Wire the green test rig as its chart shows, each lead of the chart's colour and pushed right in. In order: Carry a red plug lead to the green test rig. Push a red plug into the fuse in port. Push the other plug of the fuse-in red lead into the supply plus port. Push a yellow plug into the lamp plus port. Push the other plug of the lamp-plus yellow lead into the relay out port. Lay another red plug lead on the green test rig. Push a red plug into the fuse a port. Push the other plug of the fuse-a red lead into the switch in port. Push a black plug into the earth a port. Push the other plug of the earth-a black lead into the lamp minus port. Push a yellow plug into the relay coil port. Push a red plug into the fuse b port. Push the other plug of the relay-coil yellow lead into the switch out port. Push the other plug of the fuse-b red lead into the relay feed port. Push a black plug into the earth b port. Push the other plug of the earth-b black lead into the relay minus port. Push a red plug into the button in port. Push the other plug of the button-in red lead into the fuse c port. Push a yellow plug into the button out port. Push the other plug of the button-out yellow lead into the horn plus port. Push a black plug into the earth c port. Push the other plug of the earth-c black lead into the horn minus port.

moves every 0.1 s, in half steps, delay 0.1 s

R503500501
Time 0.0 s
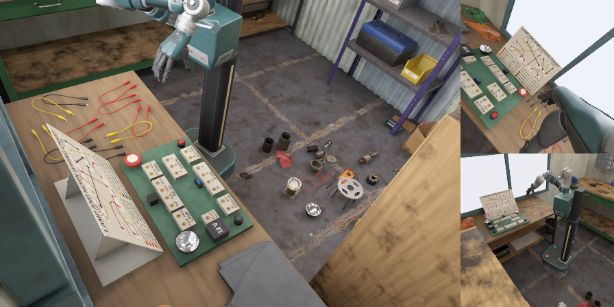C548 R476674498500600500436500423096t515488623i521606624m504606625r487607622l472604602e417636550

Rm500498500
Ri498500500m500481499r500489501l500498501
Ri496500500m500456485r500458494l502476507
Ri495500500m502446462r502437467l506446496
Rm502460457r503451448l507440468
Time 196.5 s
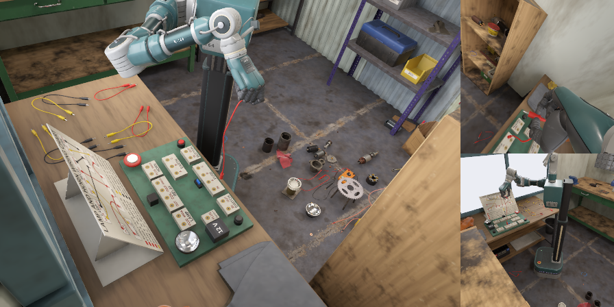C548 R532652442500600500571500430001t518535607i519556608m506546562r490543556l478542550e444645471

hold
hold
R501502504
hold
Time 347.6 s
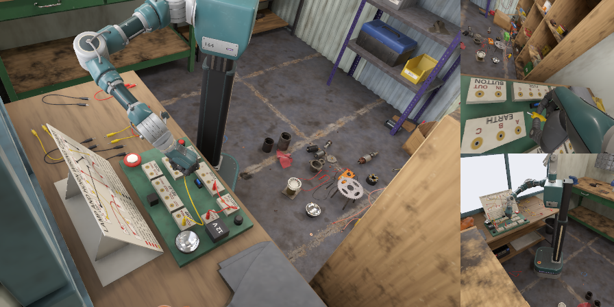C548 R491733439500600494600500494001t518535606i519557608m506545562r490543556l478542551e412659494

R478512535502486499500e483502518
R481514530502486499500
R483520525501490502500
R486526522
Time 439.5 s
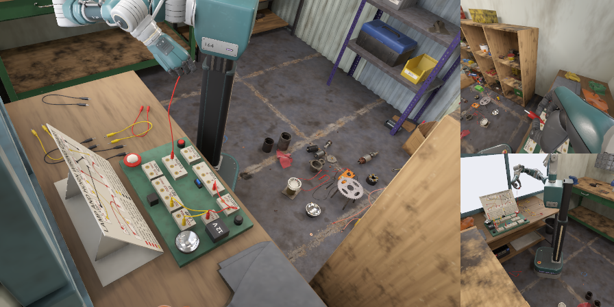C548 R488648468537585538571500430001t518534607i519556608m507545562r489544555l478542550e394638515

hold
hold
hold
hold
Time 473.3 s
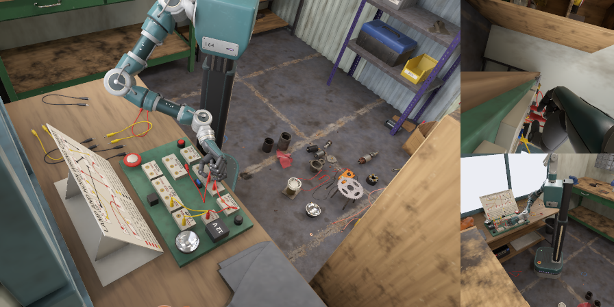C548 R513735433470540413594496466009t518530607i518564608m507544574r490540566l479540559e428696504

hold
hold
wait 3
Rt500505500i501495500
hold
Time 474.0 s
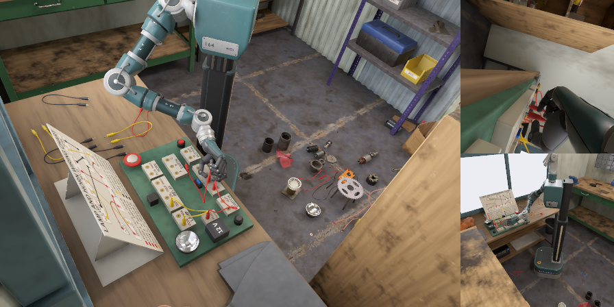C548 R513735432470540413594496466008t518530607i518564608m507544574r490540566l479540559e427696504

Ri501495500
Rt500497500i500495500
Ri500495500
Rt500500499i500498499
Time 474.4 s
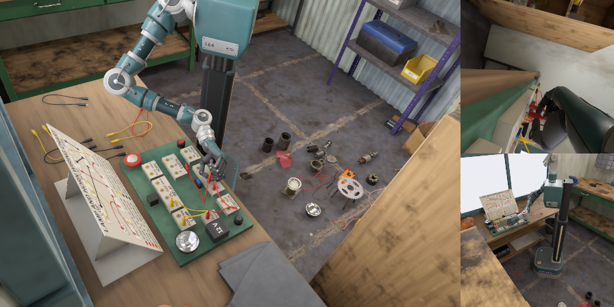C548 R513735432470540413594496466002t518533607i519558608m507544574r490540566l479540559e427696504

Rt501507497i501495496m500500498r500500497l500500498
Rt501512495i502492494m500500497
Rt501511495i502491494m500500497r500500497l501500497
Rt501512494i502489494m500500497r500500497
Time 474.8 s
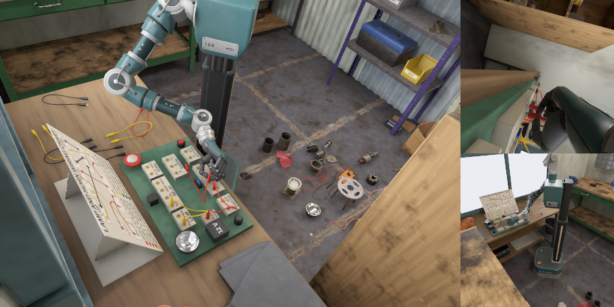C548 R513735432470540413594496466000t518534606i519555607m507544571r490540564l479540557e428696504

Rt501511495m500500497r500500497l501501498
Rm500500497r500500497l500500498
Rm500500497r500500497l500500498
hold
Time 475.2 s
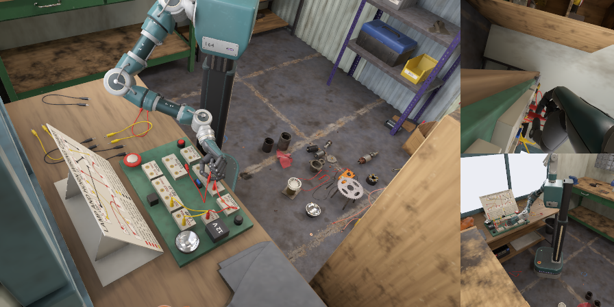C548 R513735432470540413594496466000t518535606i520555608m507544568r490540560l479540555e428696504

Rt501511494m500500497r500501497l500501498
hold
hold
R503502501t502514492i502486491m500501498r499501499l500501499
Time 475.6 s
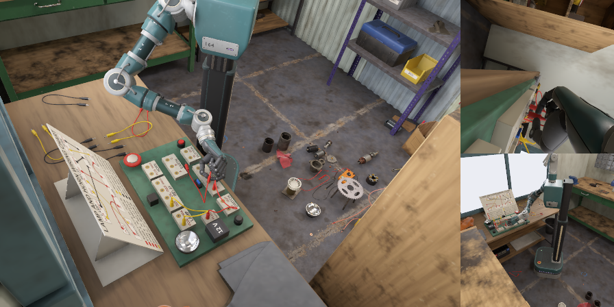C548 R513735432470540413594496466000t518535606i520556608m507544564r491541557l479541552e428696504

R503504501t502515492i502485491l500501499
Rt502516492r499501499l500501499
Rr500501499
Ri503485490r500502499
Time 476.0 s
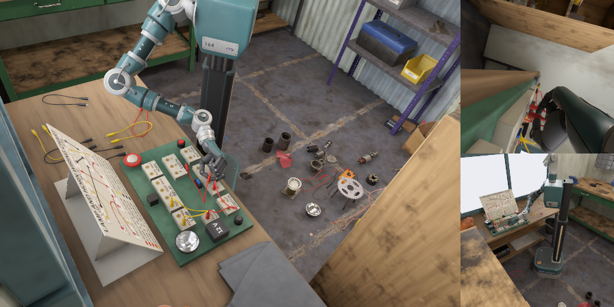C548 R513735432470540413594496466000t517535606i519555608m507545563r490542556l478542551e428696504

hold
hold
R502504499
R502506499
hold
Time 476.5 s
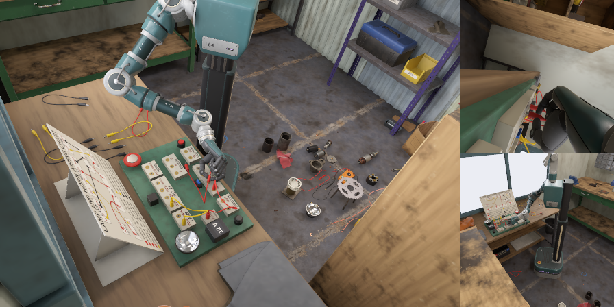C548 R513735432470540413594496466000t517535606i519555608m507545563r490543556l478542551e428696504

R501506502
hold
hold
hold
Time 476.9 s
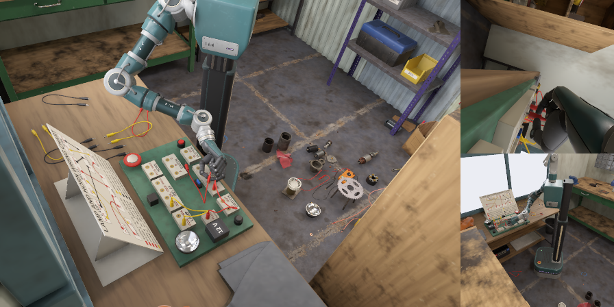C548 R513735432470540413594496466000t517535606i519555608m507545563r490543556l478542551e428696504

R501508502
R501510502
R501512502
hold
hold
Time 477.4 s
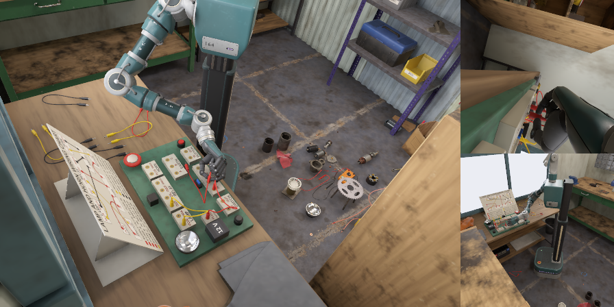C548 R513735432470540413594496466000t516535606i519555608m507545563r490543556l478542551e428696504

hold
hold
R500510500
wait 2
R501510502
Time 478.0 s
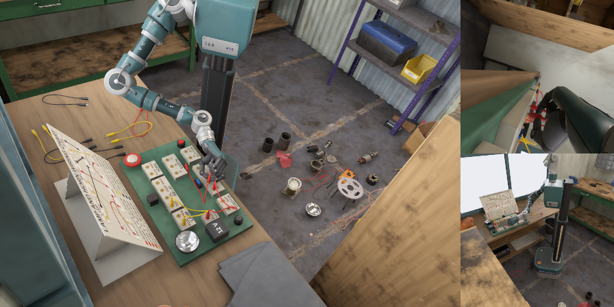C548 R513736432470540413594496466000t516535606i519555608m507545563r490543556l478542551e428696505

hold
hold
hold
R500512500
R500514500t505516492
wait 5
R500514500
hold
R501516502
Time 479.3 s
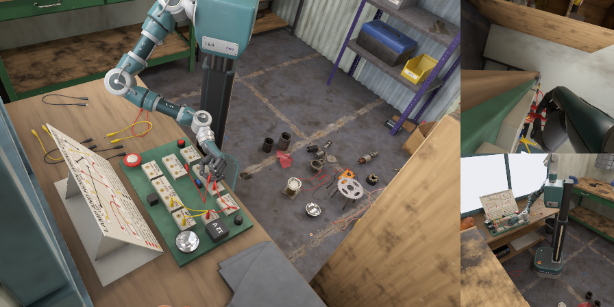C548 R513736432470539413594495466000t516535606i519555607m507545563r490543556l478542551e428696505

hold
hold
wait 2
R499512503
R497512503t506516492i503485491
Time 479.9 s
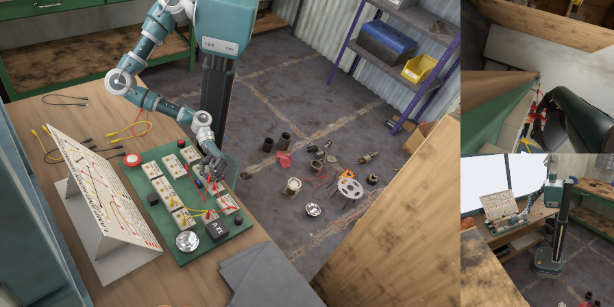C548 R513736432470539413594495466000t516535606i519555607m507545563r490543556l478542551e428697505

hold
hold
R499510503
hold
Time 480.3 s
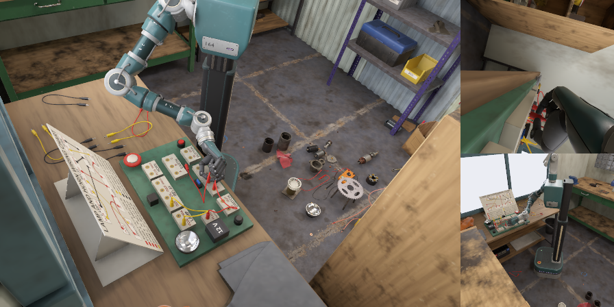C548 R513737432470540413594496466000t516535606i519555608m507545563r490543556l478542551e428697505

hold
hold
R501510502
hold
R501510502
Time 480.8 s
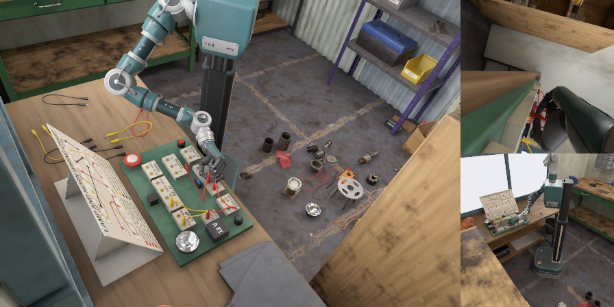C548 R513737432470540413594496466000t517535606i519555608m507545563r490543556l478542551e428697505

R501510502
hold
hold
hold
R501512502
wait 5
Rt506516492
hold
hold
R500514500
R500516500
hold
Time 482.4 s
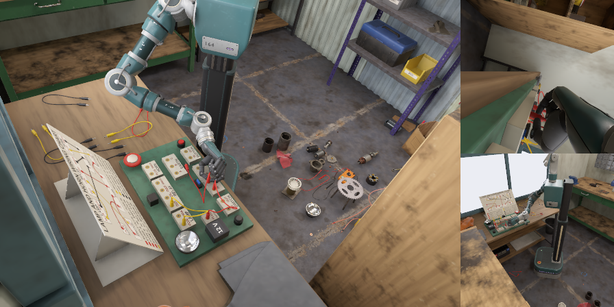C548 R513737432470539413594495466000t517535606i519555608m507545563r490543556l478542551e428697505

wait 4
R500512500
R500508500
R500506500
R500504500
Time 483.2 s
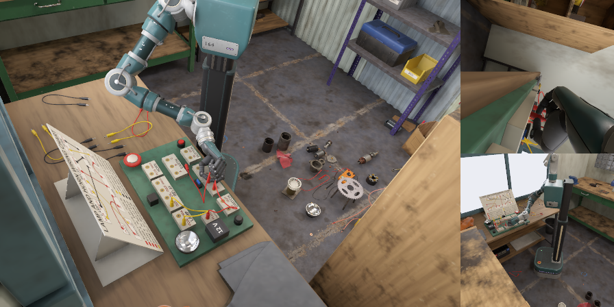C548 R513737432470540413594496466000t517535606i519555608m507545563r490543556l478542551e428697505

R501502502
R499500503
hold
hold
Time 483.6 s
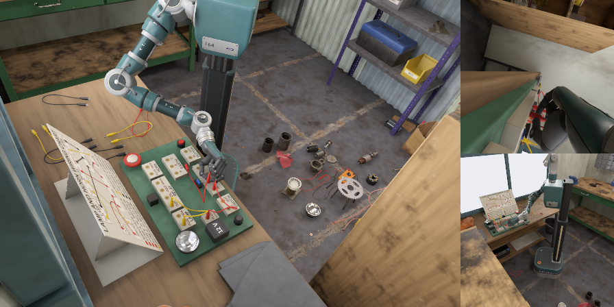C548 R513737433470540413594496466000t518535606i519555608m507545563r490543556l478542551e428697505

hold
hold
hold
R501500502
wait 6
R501498502
hold
hold
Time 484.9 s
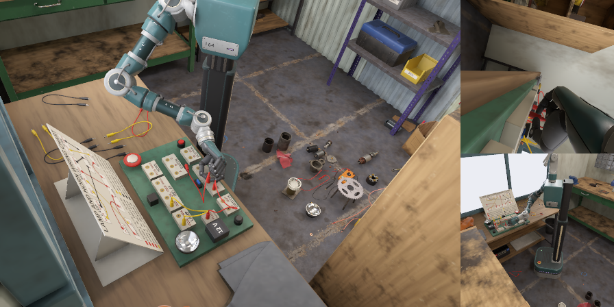C548 R512737433470540413594496466000t519535606i519555608m507545563r490543556l478542551e427697505

hold
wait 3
R502496499
R502494499e499494492
hold
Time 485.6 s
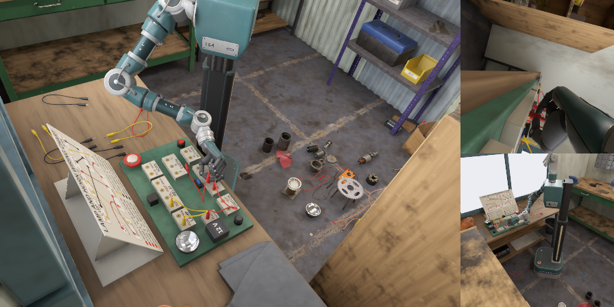C548 R512736433470540413594496466000t519535606i519555608m507545563r490543556l478542551e427697505

hold
hold
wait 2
R501494502
R501492502
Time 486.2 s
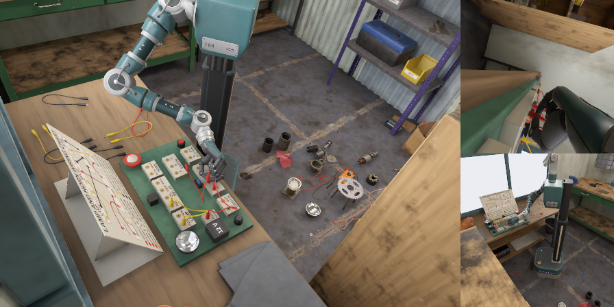C548 R512736433470540413594496465000t520535606i519555608m507545563r490543556l478542551e427696505

hold
hold
hold
hold
Rt500515491i503485489
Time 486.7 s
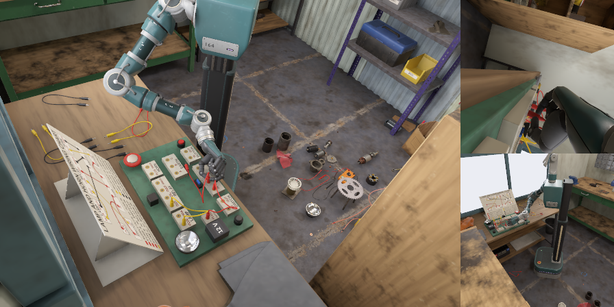C548 R512736433470539413594496466000t521535607i519555608m507545563r490543556l478542551e427696505

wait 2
R503498501t500508496i501491495
Rt500500501i500499500
Rt500499500i500501500
Rt500499500i500502500
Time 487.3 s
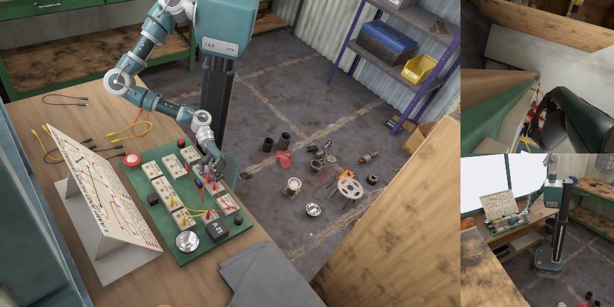C548 R512735433470539413594496466001t522534608i519556609m507545563r490543556l478542551e427696504

Rt500498499i500502499
Rt500497499i500502499
R501502502t498495500i499507499m500499504r500498504l500498502
Rt497498500m500499506r500499503l500499503
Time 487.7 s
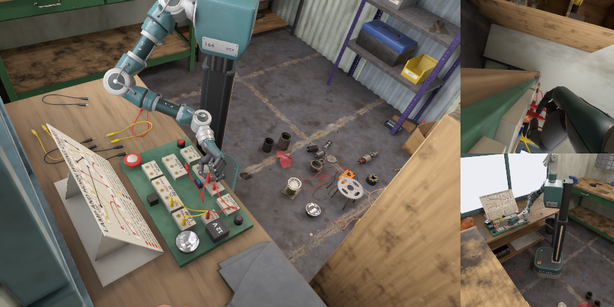C548 R512735432470540413594496465005t522532607i519559608m507545563r490543556l478542551e427696504

R501502502t497500500i499503500m500500506r500498507l501498505
R501502504m500500506r500499504l500499504
Rt499501500m500500505r500500504
Rm499499504r500500502l500500502
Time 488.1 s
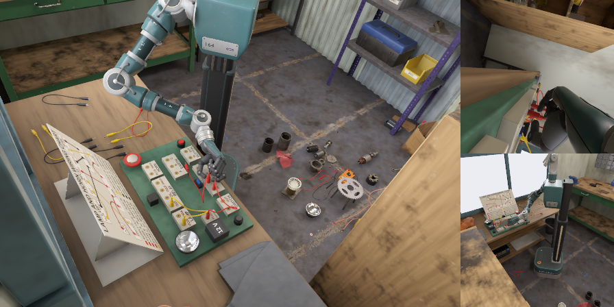C548 R512736432470540413594496465009t518530607i518564608m507544570r490541562l479540556e427696505

Rm499500502r500500502
Rl501500502
R504500505m500500501r500500501
R506498513r500499501
R510492522l500499501
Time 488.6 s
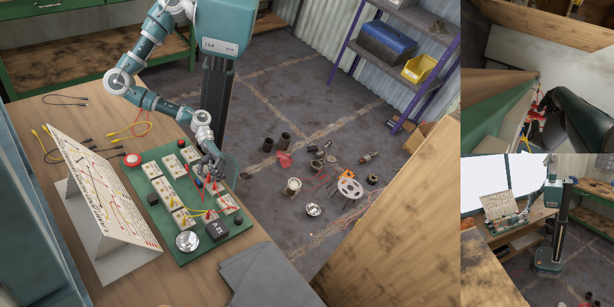C548 R512736433470540413594496465008t518531607i518564608m506543574r490541565l479540559e427696505

R510484528
R510476530
R512470528
R511464526
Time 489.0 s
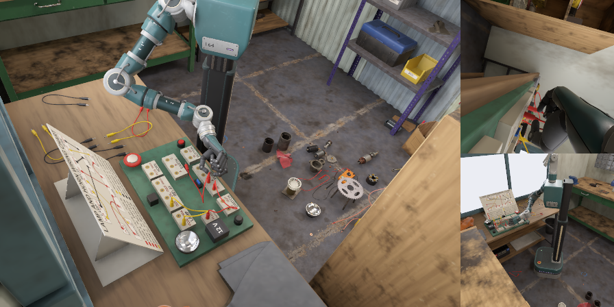C548 R514732439470540413594496466008t518531607i518564608m506543574r490540566l479539560e427697506

R507458521e497488492
R505452515
R504448511
R505450509
